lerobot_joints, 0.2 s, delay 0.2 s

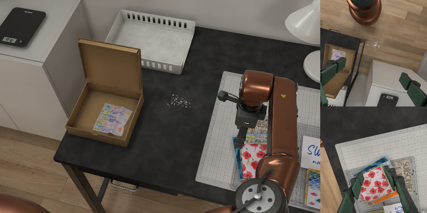R joints 96 78 -96 64 -70 81 -89, 664 -477 884, 0 1 -100, 100 4 0, 59. L joints 137 80 -89 105 129 -105 56, 520 280 1182, 0 0 -100, 0 100 0, 138. Torso joints 274. Camera 59 -431 1926, 52 19 -83, 28 -96 -5
{"right_j1.pos": 95.8, "right_j2.pos": 77.7, "right_j3.pos": -95.9, "right_j4.pos": 63.7, "right_j5.pos": -69.9, "right_j6.pos": 80.9, "right_j7.pos": -89.3, "right_grip.pos": 43, "left_j1.pos": 136.8, "left_j2.pos": 80.4, "left_j3.pos": -89.0, "left_j4.pos": 104.8, "left_j5.pos": 129.4, "left_j6.pos": -105.0, "left_j7.pos": 55.8, "left_grip.pos": 100, "t1.pos": 274.3}

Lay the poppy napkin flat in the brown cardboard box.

{"right_j1.pos": 91.0, "right_j2.pos": 78.6, "right_j3.pos": -94.6, "right_j4.pos": 54.7, "right_j5.pos": -69.5, "right_j6.pos": 80.9, "right_j7.pos": -111.2, "right_grip.pos": 43, "left_j1.pos": 136.8, "left_j2.pos": 80.4, "left_j3.pos": -89.1, "left_j4.pos": 104.8, "left_j5.pos": 129.4, "left_j6.pos": -105.0, "left_j7.pos": 55.8, "left_grip.pos": 100, "t1.pos": 274.3}
